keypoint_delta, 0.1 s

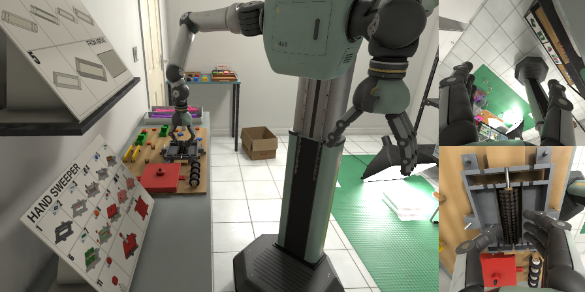R -167 527 1220, 0 100 -1, 100 0 5, 38, tips 0 -28 145, 23 28 146, 0 28 146, -23 28 146. L 296 242 516, 0 100 0, -72 0 69, 126, tips 0 76 145, 23 -74 147, 0 -74 147, -23 -74 147. Base. Camera 1400, 0 41 91, 100 0 0

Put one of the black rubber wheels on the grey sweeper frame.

R499489500505499500496499499t500499500i500500500m500500500r500500500 L500500500500500500500500500 B500500500
